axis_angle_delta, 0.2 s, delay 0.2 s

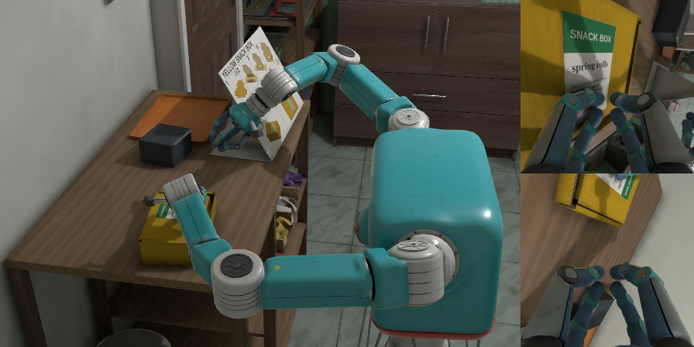R 528 -210 170, 70 23 -68, 71 -37 60, 14, tips 0 -14 123, 13 0 123, 0 14 123, -14 0 123. L 565 -59 79, 16 -76 -63, 79 -29 55, 15, tips 0 14 123, 14 0 124, 0 -15 123, -14 0 123. Base. Camera 158 1238 953, 15 -85 -51, -99 -17 -2

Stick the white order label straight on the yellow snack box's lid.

right position: 0.1 0.0 0.0; gripper: 4.4; thumb: 0.0 -1.5 0.0; index: 1.5 0.0 0.0; middle: 0.0 1.6 0.0; ring: -1.5 0.0 0.0
left position: 0.0 1.9 3.2; rotation: 0.62 0.76 -0.20 0.6; gripper: 5.4; thumb: 0.0 1.5 0.0; index: 2.5 0.0 -0.1; middle: 0.0 -2.2 -0.1; ring: -1.4 0.0 0.1
base: 0.0 0.0 0.0
